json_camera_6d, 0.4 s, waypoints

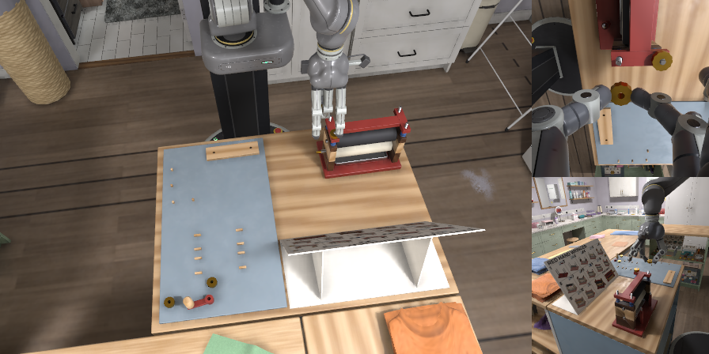R 155 -196 1087, 3 55 84, 6 83 -55, 21, tips 0 -23 175, 30 95 176, 0 22 177, -30 94 176. Base. Camera 1055, -4 -54 -84
{"arm": {"position": [0.155, -0.196, 1.087], "rotation": [0.998, -0.067, 0.006, 0.059, 0.834, -0.548], "gripper": 0.021, "thumb": [0.000, -0.023, 0.175], "index": [0.030, 0.095, 0.176], "middle": [0.000, 0.022, 0.177], "ring": [-0.030, 0.094, 0.176]}, "base": [0.000, 0.000, 0.000]}

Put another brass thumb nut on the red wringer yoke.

{"arm": {"position": [0.181, -0.189, 1.110], "rotation": [0.992, -0.125, 0.029, 0.120, 0.830, -0.544], "gripper": 0.006, "thumb": [0.000, -0.010, 0.170], "index": [0.030, 0.095, 0.176], "middle": [0.000, 0.002, 0.169], "ring": [-0.030, 0.094, 0.176]}, "base": [0.000, 0.000, 0.000]}
